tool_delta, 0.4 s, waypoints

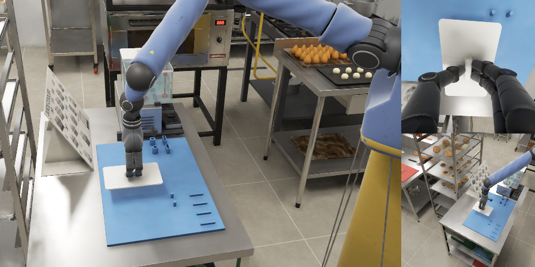R -182 891 1231, -1 100 0, 25 0 -97, 10, tips 0 -17 176, 15 16 178, -15 16 178. Base. Camera 1000, 3 51 86, 100 -6 0

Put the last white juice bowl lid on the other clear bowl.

R515379403501501500490t500517492i500486494m500486494 B500500500
